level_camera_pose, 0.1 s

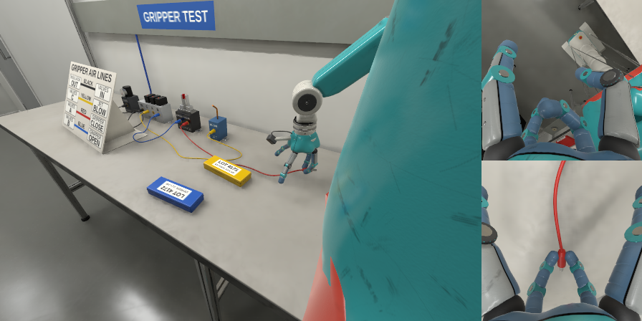R 184 362 470, 12 99 0, 75 -9 66, 96, tips 0 -95 109, 95 0 109, 0 15 125, -15 0 125. L -311 -185 57, 0 100 0, 54 0 84, 50, tips 0 32 123, 73 0 123, 0 -32 123, 17 0 79. Base. Head -57 35. Camera 414, 0 58 81, 100 0 0
R546590368512599500575491566096t500500500i500500500m500500500r500500500 L422454264500600500554500584050t500500500i500500500m500500500r500500500 B500500500 E500500

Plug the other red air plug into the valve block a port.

R544583370510599501568492573081t500499499i500500501m500488494r513500494 L422454264500600500554500584049
